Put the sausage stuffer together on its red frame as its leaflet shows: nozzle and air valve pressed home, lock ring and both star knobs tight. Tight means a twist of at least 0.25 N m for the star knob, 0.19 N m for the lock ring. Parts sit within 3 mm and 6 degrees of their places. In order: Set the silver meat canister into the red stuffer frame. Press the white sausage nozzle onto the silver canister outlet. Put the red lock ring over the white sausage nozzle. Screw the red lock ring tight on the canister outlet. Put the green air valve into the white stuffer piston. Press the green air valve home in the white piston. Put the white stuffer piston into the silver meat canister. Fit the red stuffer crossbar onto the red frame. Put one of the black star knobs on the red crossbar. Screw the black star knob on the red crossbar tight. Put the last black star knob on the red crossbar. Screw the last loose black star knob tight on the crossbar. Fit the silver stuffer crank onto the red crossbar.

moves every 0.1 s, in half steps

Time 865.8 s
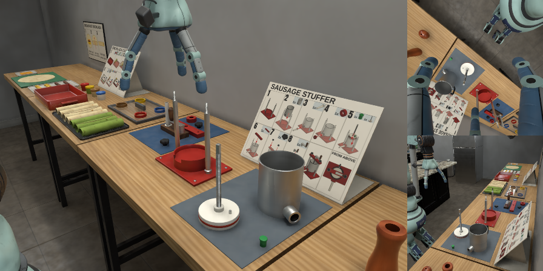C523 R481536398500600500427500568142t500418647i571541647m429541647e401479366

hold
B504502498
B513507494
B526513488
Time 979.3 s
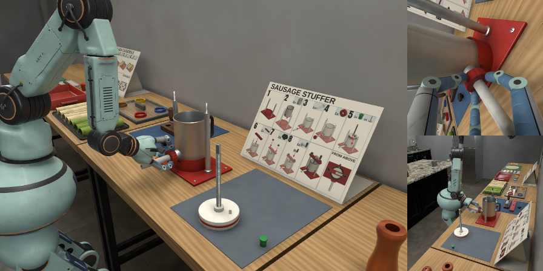C523 R465625494562550561448584483039t500475644i524516645m475515645e424507468

Rt500514495i478486490m522487490
Rt500515494i477485489m523487489
Rt500516493i476484487m524486488
hold
hold
R502500501500500500500
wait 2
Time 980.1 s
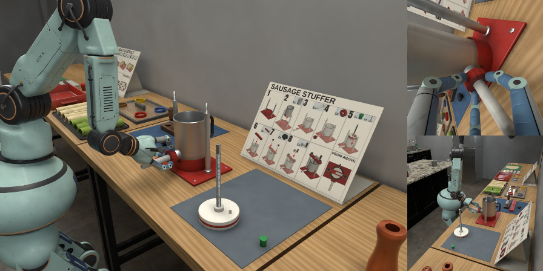C523 R465624494562551560448584483039t500475645i524516646m475514645e424507468

hold
R500500500
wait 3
Ri476485487
Rt500509496i484489492m516491493
Rt500497500i497497498m503498499
Rt500489502i506502501m494503501
Rt500488502i508503501m493504501
Rt500490502i509504502m492505502
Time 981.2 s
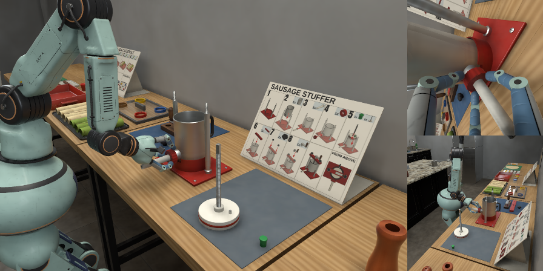C523 R465624494562550560448584483049t500466646i528516646m472516646e424507468

Rt500496501i506503501
Rt500499500i502501500m498501500
R502500501t500501500i499500500m501500500
R507502504
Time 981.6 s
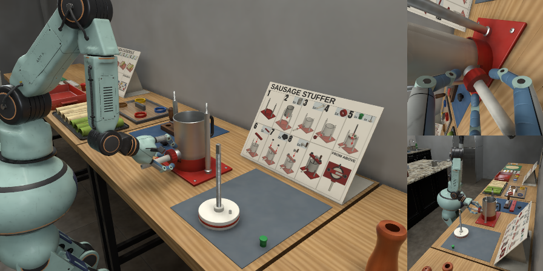C523 R465624494562551560448584483059t500463647i532519647m468519647e424507468

R512502508
hold
hold
Rt500502500i498499500m501499500
Rt500511500i490494500m510494500
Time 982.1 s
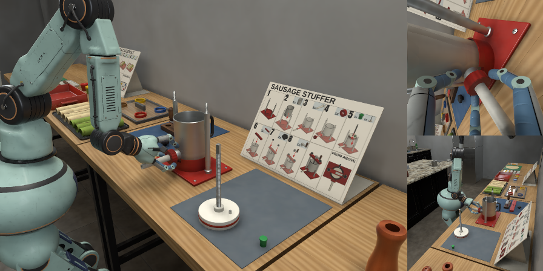C523 R467625495562551560448584483057t500464647i531518647m468519647e424507469

Rt500506499i492495498m508495498
Rt500512495i484490493m517490493
Rt500515493i475486487m526486487
Rt500516493i473486486m527486487
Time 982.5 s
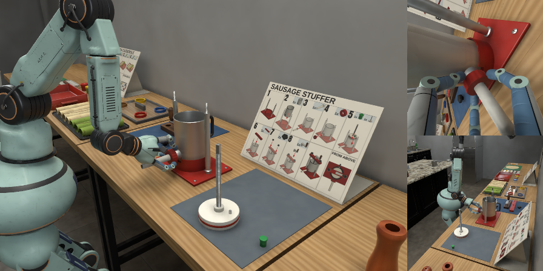C523 R467625495562551560448584483046t500472645i529515646m471515646e425507469

hold
Rt500514494m526489488
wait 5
R499498498
hold
Ri473487487m527490489
hold
hold
hold
R498498499504500501500
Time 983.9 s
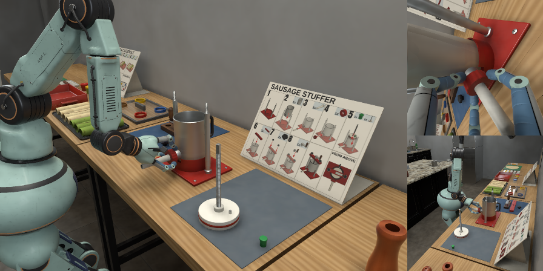C523 R467625495561550561448584484045t500473644i529515646m471515646e425507469

R498498499505500504500
R501498498505500505500
R500498500505500504500
R500498500505500504500
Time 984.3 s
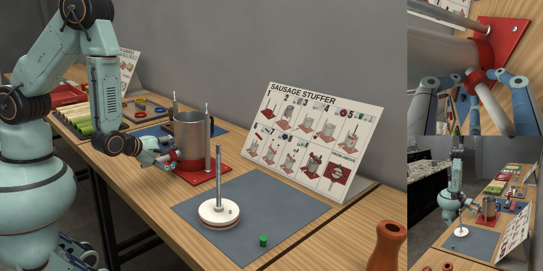C523 R467625495560550563445583487045t500473644i530515646m472516646e425507468

R500500500505500504500
R501498498507500504500t500513495i471488487
R501498498507500506500
R501498498505500505500
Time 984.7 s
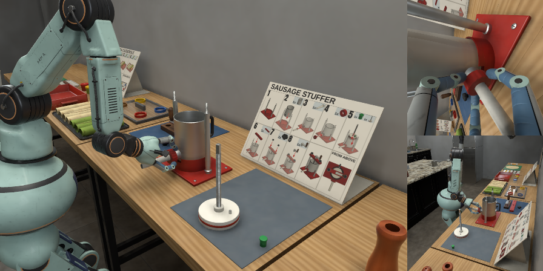C523 R467624495558549565442581490045t500473644i530514646m473516646e425508467

R499498498505500504500i471490487
R499498498507500504500
R498500499507500504500
Ri470491487
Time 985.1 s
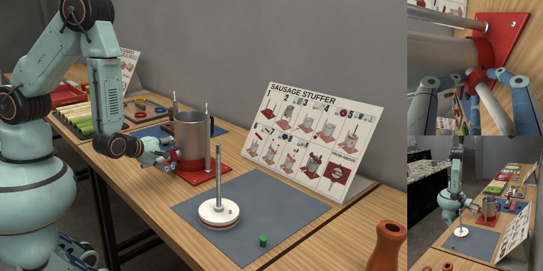C523 R467624495557548566440580493045t500473644i531514646m473516646e425508466

R498500499503500503500
hold
hold
R500498500503500503500i469492487m524488489
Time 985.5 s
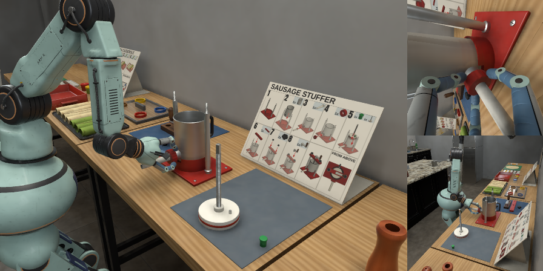C523 R467624495557548567439579494045t500474644i531514646m473516646e425509466

hold
hold
R499500498504500501500
hold
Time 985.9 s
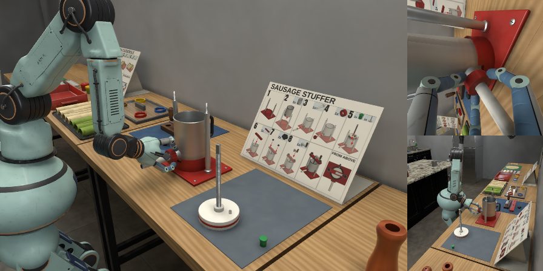C523 R467624495556548568439579495045t500474644i531515646m473516646e425509466

R501498498503500503500
Rt501511495i468493486m524487488
R498498499503500503500
R498500499505500504500
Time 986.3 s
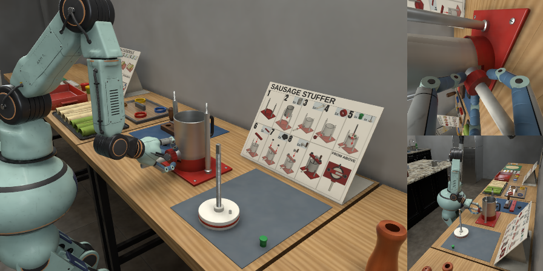C523 R467624495555548569437578496045t500473644i530515646m473515646e425509466

R498500499507500504500
R501500498507500506500
R501502498507500506500
hold
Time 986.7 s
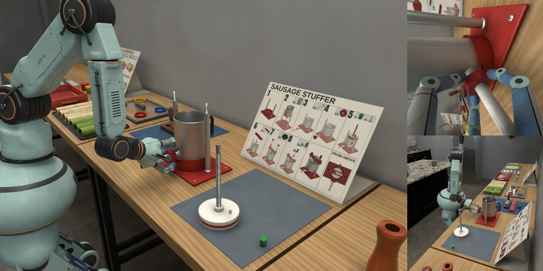C523 R467625495553546571435576499045t500473644i530515646m473515646e426510465

R501500498503502503500
hold
R499500498503500503500
hold
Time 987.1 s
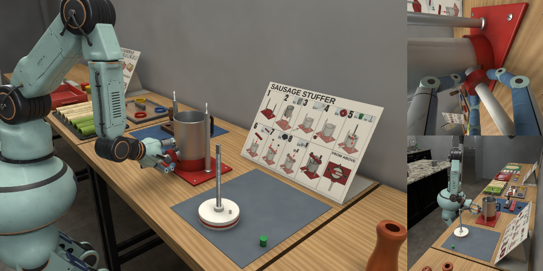C523 R467625495553546571434575500045t500473644i530515646m472515646e426510464

R501500498503500503500t501511496
hold
R499500498503502503500
hold
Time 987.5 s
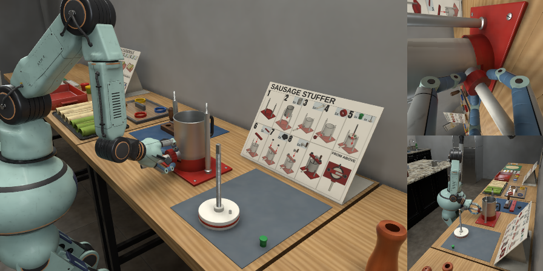C523 R467625495553546571434575501045t500473644i530515646m472515646e426510464

R498500499503500503500
R498500499503500503500
R501500498503500503500
R501500498503500503500
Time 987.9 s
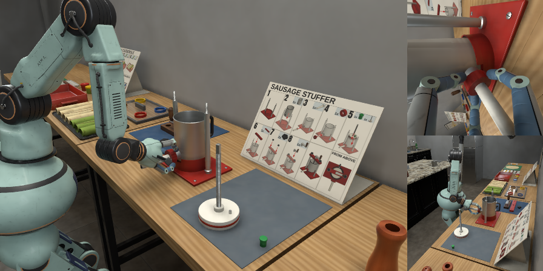C523 R467625495552545572433574502045t500473644i530515646m472515646e427511464

R498500499503502503500
R498500499503502503500
R500500500503500503500t501510496i468494486
R500500500500500500500
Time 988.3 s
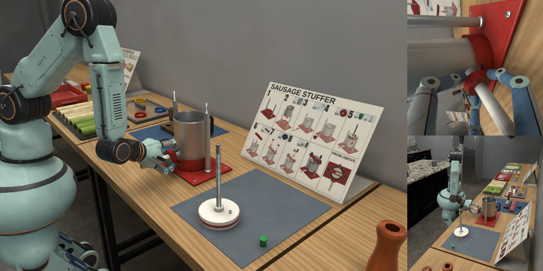C523 R467625495552545573432574503045t500473644i530515646m472515646e427511463

hold
hold
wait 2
R500498500498500499500t501509497i472491488m523489490
R500498500497500497500t500504499i487496497m511495497
